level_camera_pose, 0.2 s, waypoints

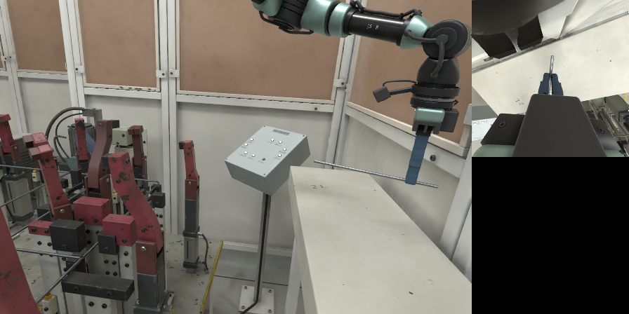R 350 178 500, 5 100 7, -53 9 -84, 5. Camera 1173, 2 30 95, 100 -5 0
R588545375505600507447509416005

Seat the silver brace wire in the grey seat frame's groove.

R581543379505600507447509416000
